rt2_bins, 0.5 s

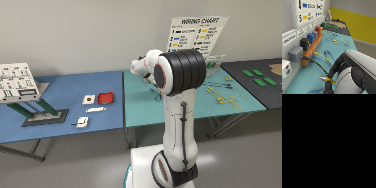R 655 -60 992, 37 -6 -93, -15 -99 1, 0, tips 24 51 154, 26 80 157, 9 64 89, -14 61 80, -32 59 72. Base. Head -8 49. Camera 19 146 1594, 65 -9 -75, -14 -99 0

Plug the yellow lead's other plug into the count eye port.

0 184 133 127 129 128 137 255 128 128 128 128 128 128 128 128 128 128 128 128 128 128 128 128 128 128 128 128
